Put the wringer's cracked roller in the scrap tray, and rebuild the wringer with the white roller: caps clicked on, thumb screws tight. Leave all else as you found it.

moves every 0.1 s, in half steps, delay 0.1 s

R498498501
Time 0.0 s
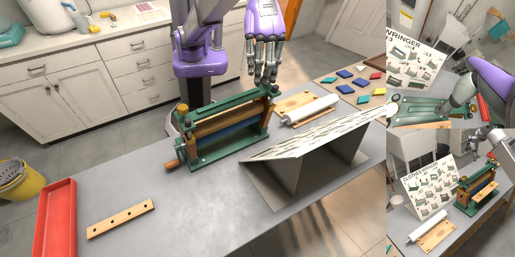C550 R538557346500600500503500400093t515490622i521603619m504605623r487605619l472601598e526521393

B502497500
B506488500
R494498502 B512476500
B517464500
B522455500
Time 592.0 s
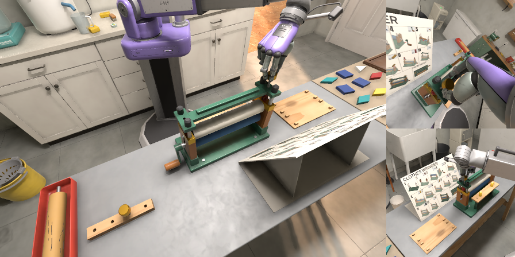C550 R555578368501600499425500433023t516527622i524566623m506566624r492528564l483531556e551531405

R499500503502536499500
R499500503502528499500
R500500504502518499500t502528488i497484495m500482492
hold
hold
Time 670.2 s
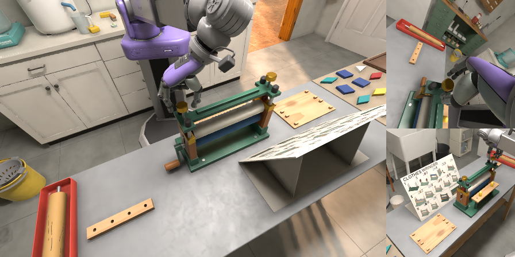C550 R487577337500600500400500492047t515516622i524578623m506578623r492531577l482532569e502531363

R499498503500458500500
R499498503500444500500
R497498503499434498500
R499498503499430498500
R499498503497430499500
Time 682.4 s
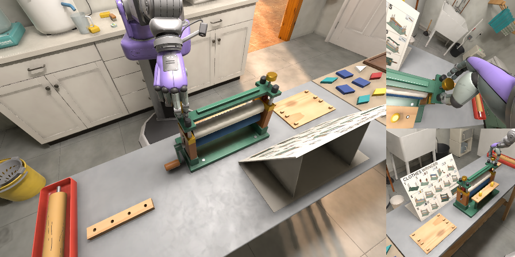C550 R487578337499600501514501401046t515517622i524578623m506578623r491532578l482532570e471532386

R496498501499430498500
R496498500499432498500
R497498499501432497500
R497498499501430497500
R496498500502430499500
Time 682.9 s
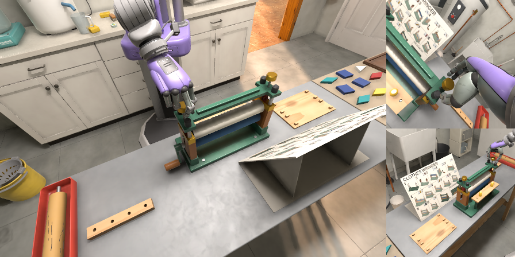C550 R487578337499600500569500428046t515517622i524578623m506578623r491532578l482532570e460532379

R496498501502436499500
R498496501501448497500
R498496501501462497500
R498498501502472499500
R498500501502482499500
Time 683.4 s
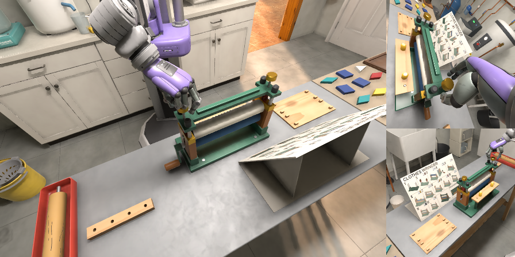C550 R487577337500600499596500472046t515517622i524578623m506578623r491532578l482532570e455532365

R498498501502492499500
hold
hold
hold
Rt500503500i500497500m500496500
Rt500506500i500493500m500492500
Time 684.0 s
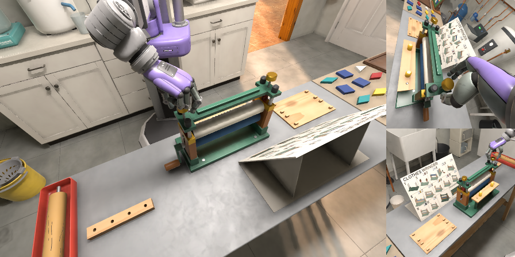C550 R487577337500600500598500478044t515518622i524577623m506577623r491532578l482532570e455531364

Rt500509500i500490500m500490500
Rt500511500i500490500m500489500
Rt500510500i500493500m500494500
Rt500499500i499500500m500498499
R496500501t501510496i499495499m500493497r500499498l501500499
Rt502521492i498489498m500488495r500499496l501499497
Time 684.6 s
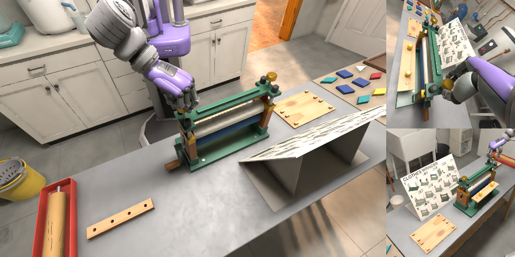C550 R487577337500600500597500478027t515525623i524569623m506567624r491532578l482532570e455532363

Rt503528488i498485496m499484493l502499496
Ri498485496r500499496l502499496
R498498501500504500500t503528488i498483495m499483493r500499496l502500496
R498498501500512500500r500499496l501499496
R498498501500522500500r500499496l501499496
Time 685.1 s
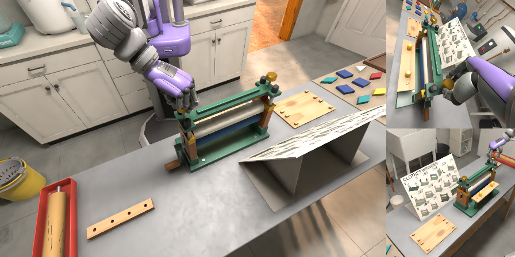C550 R487578337500600500597500476024t516528621i523567623m505566623r492530573l484531563e455532364

R496498501500532500500i498484496r500499496l500500497
R496498501500538500500r500499496l500500498
R496498501498540501500t502528489r500499496l500500498
R497498503498540501500r500499496l500501498
R497498503500540500500
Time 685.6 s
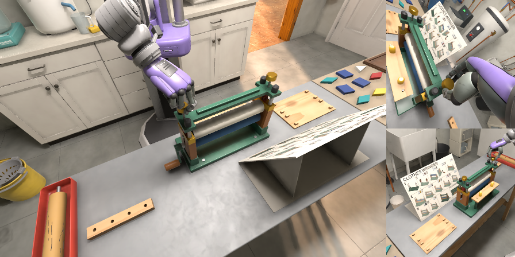C550 R487578337500600500583500445024t516528622i523567623m505566623r492528567l483530558e457532373

R496498501500540500500r500500497l500501499
R498498501500542500500
R498498501498542501500
R498498501498540501500t502528488r500501498
R498498501500538500500
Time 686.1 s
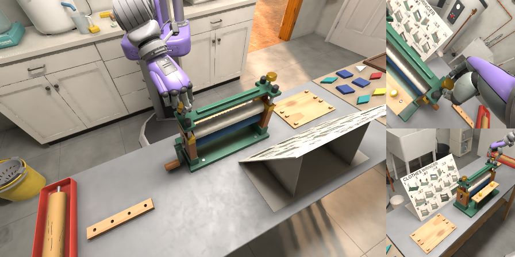C550 R487578337500600500558500419024t515527622i523567623m505565623r492528565l483531557e461532381

R496498501500540500500
R496498501500540500500
R497496503498540501500
R499496503498540501500
R499498503500540500500
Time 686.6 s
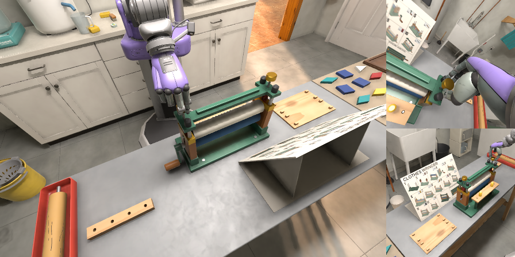C550 R487578337500600500529500404024t515527622i523567623m505566623r492529564l483531556e466532385

R498498501500542500500
R498498501500542500500
R499498503500540500500
R499498503500540500500
R499498503501540502500
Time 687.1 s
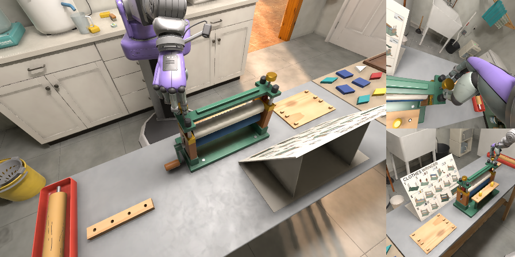C550 R487578337500600500493500400024t514527622i523567623m505566623r492529564l483531556e474532387

R498498501501540502500
R498498501500540500500
R498498501500540500500
R498500501500540500500
R498500501500540500500
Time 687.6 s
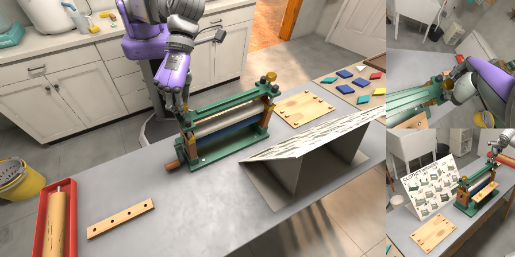C550 R487578337500600500455500411023t513527621i523566623m505566623r492529564l483531556e485532385

R498498501502540499500
R498498501502540499500t505528489m501484494r500500498
R498498501500540500500
R498498501500540500500
R498500501500540500500
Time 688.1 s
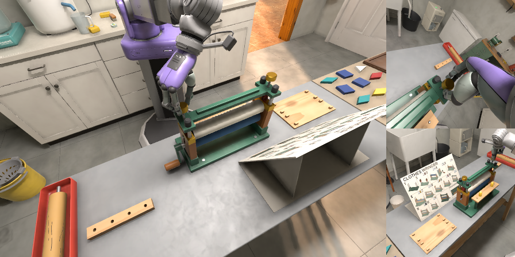C550 R487578337500600500429500430024t513527622i524566623m507566623r492529564l483531556e491532381

R501500502502540499500t506529488m499483493
R501500502502540499500
R500498500502540499500
R498498501500540500500
R498500501500540500500
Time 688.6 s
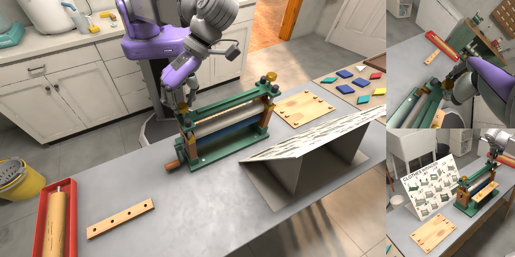C550 R487578337500600500409500460024t514527622i524566623m507566623r492529564l483531556e498532374

R499498503502540499500
R499498503502540499500
R499498503502536499500
R498498501500528500500
R498498501500518500500
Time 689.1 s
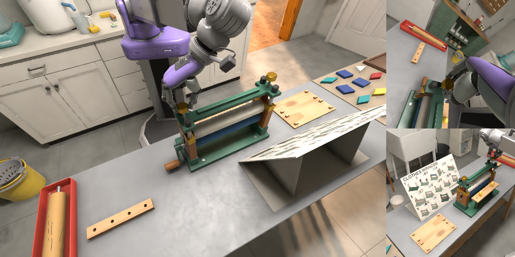C550 R487578337500600500400500493024t515527622i524566623m507566623r492529564l483531556e502531365

hold
hold
Rt505522492i498488497m499487495r500500499
Rt501508498i499496499m500496499
Rt499500500i500501500m500501500r499500500
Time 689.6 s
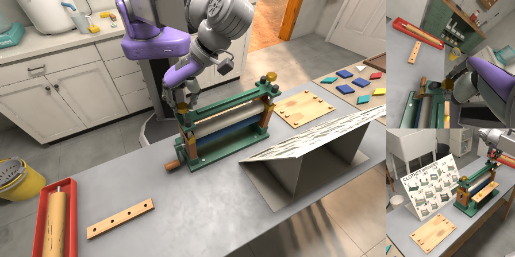C550 R487578337500600500400500498024t515527622i524567623m506566623r492529564l483531556e502531363

Rt500499500r499500500
Rm500501500r500500499
Rt500499500i500501500r500500499
Rt500498500i500503500m500503500
Rt500494500i500507500m500508500r500500503l500499504
Rt500492500i500509500m500510499l500500505
Rr499501508l500501509
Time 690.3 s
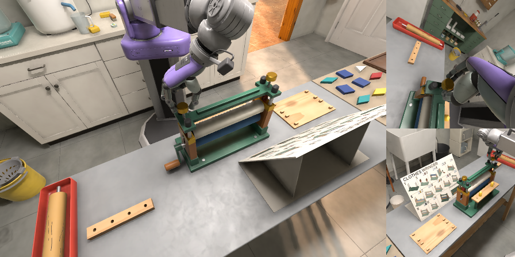C550 R487578337500600500400500498037t515521622i524574623m507574624r492529566l483530558e502531363

Rt500497500i500503500l500501505
Rl500500506
Rr500501503l500500505
R499498503500492500500m500499500r500501503l500501506
R499498503500484500500r500501503l500501502
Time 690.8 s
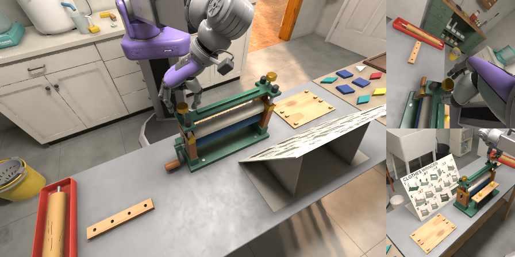C550 R487578337500600500400500497047t515517622i524578623m507579623r492530575l482531567e502531363

R497498503500474500500r500501502l500501502
R496498501500464500500
R498498501500450500500
R498498501499438498500
R499498503499432498500
